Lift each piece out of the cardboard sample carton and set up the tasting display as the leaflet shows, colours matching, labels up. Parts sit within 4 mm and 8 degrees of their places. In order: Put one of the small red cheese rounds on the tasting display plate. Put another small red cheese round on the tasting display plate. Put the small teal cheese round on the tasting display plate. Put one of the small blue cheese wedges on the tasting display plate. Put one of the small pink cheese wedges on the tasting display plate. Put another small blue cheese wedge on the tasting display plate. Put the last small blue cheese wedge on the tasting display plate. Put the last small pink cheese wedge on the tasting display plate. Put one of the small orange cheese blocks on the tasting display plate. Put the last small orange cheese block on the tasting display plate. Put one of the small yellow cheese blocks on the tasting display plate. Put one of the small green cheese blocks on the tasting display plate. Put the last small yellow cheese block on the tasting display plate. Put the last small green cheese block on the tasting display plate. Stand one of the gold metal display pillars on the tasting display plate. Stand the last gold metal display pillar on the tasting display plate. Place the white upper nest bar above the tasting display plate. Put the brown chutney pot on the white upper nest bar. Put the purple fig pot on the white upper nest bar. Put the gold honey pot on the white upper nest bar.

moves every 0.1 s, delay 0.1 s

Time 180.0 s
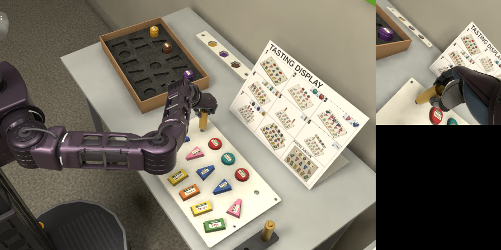C552 R514760463500600500583500556021t512523604i520557605m505556604r492535547l482535543e482703384

R499499500
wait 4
R498498500
hold
hold
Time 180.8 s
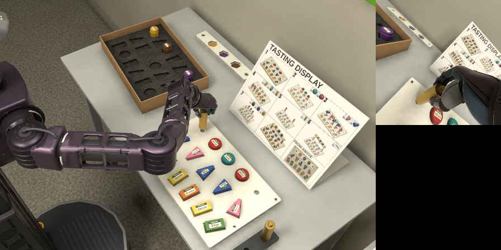C552 R514760463500600500583500556021t512523604i520557605m505556604r492535547l482535543e482703384

hold
R497501500500500498500
R496503499500499497500
R497503499
R498501500500500499500
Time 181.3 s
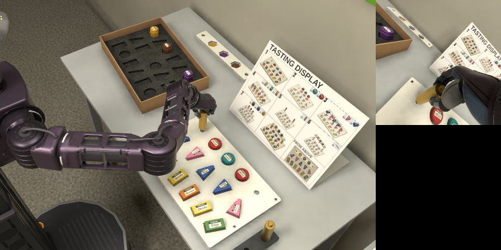C552 R513760463502600500583498556021t512523604i520557605m505556604r492535547l482535543e482704383

hold
hold
hold
R499501500
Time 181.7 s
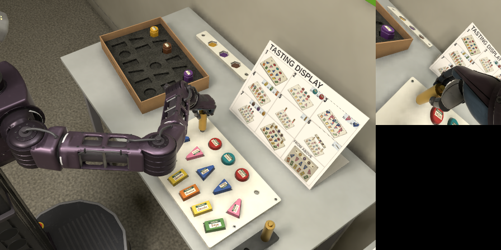C552 R513761463503600500583497556021t512523604i520557605m505556604r492535547l482535543e482704383

R499505500
R499507500t503518494r500501500
R499506500
R499505501
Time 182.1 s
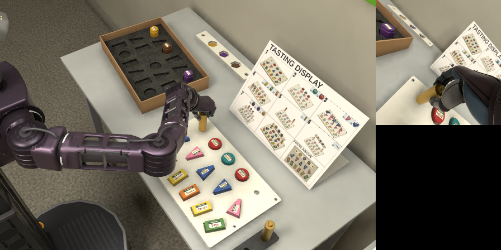C552 R514763463503600500583498556021t513523604i520557605m505556604r492535547l482535543e482705384

R498503501
R498501500
hold
hold
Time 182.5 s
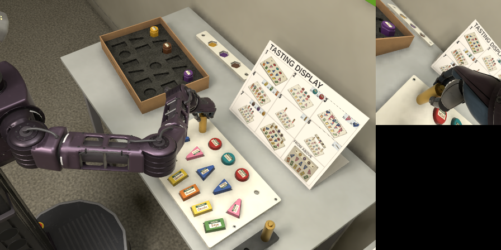C552 R513765463503600500583497556021t513523604i520557605m505556604r492536547l482535543e482706384

hold
Rt501509498i499494499m500496499
Rt500499500i500499500m500499500
Rt500498500i500502500m500502500
R499497501t500496500i500504500m500504500
R499487501t500490500i500511500m500511500r500500501l500500501
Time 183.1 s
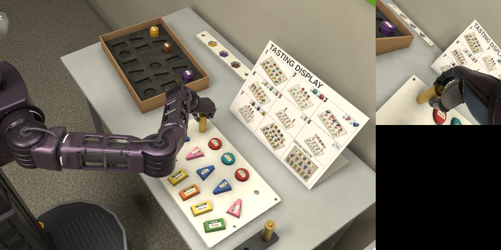C552 R513765463503600500583497556025t513521604i521559605m505557605r492536547l482535543e482706384

R499476499t500489500i500511500m500512500r500499504l500500503
R502465492500501500500i499507499m500508500r500499503l500499503
R506461483t500496500i499502499r500499505l501498505
R512471469500502500500i499500500r500499504l501498503e496482472
